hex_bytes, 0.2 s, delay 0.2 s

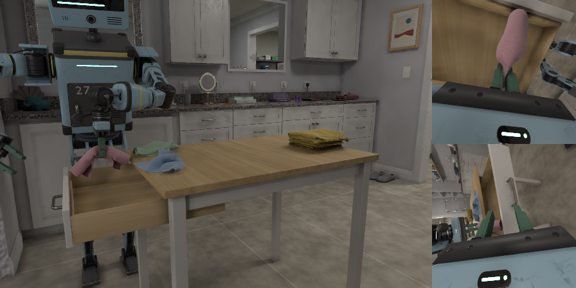R -648 226 909, 86 47 -20, -51 82 -27, 44. L -423 223 1044, -5 100 -3, -46 0 89, 7. Base. Camera 1017, 0 18 98, 100 1 0

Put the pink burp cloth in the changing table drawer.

80080080080080080099F7DE7FB8B48007EC804F69800800800
